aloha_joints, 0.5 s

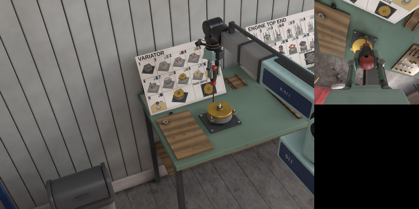R joints 85 91 106 106 0 -91 164, 113 -669 219, 0 0 -100, -93 -37 -1, 31. Torso joints 673. Base. Camera 714 546 1120, -20 -76 -62, -94 33 -11
[1.478, 1.593, 0.106, 0.106, 0.004, -1.596, 2.856, 0.33, 0.673, 0.000, 0.000, 0.000]

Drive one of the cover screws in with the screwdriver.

[1.474, 1.606, 0.106, 0.106, 0.000, -1.604, 2.168, 0.24, 0.673, 0.000, 0.000, 0.000]
